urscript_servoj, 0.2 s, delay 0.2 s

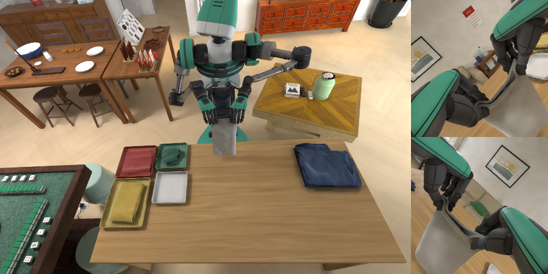R joints 32 21 -25 130 20 -79 19, 502 -52 295, 40 18 -90, 82 37 44, 2, tips 16 39 126, 22 58 127, 4 53 127, -12 47 122, -27 49 109. L joints 108 54 -104 128 32 -50 77, 510 51 297, 40 -18 -90, -82 36 -44, 0, tips 16 -33 125, 24 -48 125, 4 -48 126, -13 -47 121, -28 -49 109. Torso joints 291. Base. Camera 1239 -19 1108, -61 -8 -79, -1 100 -9
servoj([0.5511, 0.3720, -0.4433, 2.2623, 0.3502, -1.3779, 0.3402]) # right
rq_move(250) # right
set_thumb([0.016, 0.039, 0.126]) # right
set_index([0.022, 0.058, 0.127]) # right
set_middle([0.004, 0.053, 0.127]) # right
set_ring([-0.012, 0.047, 0.122]) # right
set_little([-0.027, 0.049, 0.109]) # right
servoj([1.8765, 0.9379, -1.8208, 2.2321, 0.5666, -0.8743, 1.3419]) # left
rq_move(254) # left
set_thumb([0.016, -0.033, 0.125]) # left
set_index([0.024, -0.048, 0.125]) # left
set_middle([0.004, -0.048, 0.126]) # left
set_ring([-0.013, -0.047, 0.121]) # left
set_little([-0.028, -0.049, 0.109]) # left
set_torso([0.291])
set_base([0.000, 0.000, 0.0000])

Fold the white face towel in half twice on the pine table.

servoj([0.5571, 0.3695, -0.4422, 2.2448, 0.3571, -1.3746, 0.3357]) # right
rq_move(255) # right
set_thumb([0.016, 0.057, 0.121]) # right
set_index([0.021, 0.048, 0.124]) # right
set_middle([0.004, 0.046, 0.124]) # right
set_little([-0.028, 0.049, 0.109]) # right
servoj([1.8778, 0.9313, -1.8232, 2.2131, 0.5829, -0.8636, 1.3289]) # left
rq_move(255) # left
set_thumb([0.017, -0.056, 0.117]) # left
set_index([0.020, -0.037, 0.120]) # left
set_middle([0.005, -0.042, 0.122]) # left
set_ring([-0.013, -0.046, 0.121]) # left
set_base([-0.039, -0.001, 0.0002])
